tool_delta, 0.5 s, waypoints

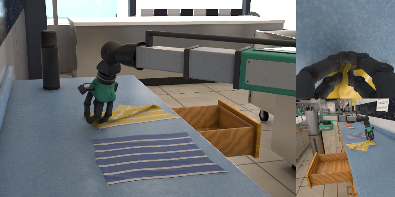R -173 414 1265, -27 93 24, -61 -36 71, 0, tips 19 -2 147, 18 7 148, -18 2 147, -18 -10 149. Camera 1184, 0 26 97, 100 -1 0

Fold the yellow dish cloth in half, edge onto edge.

R500498501503501500500t500529480i500457468m500461470r500543469
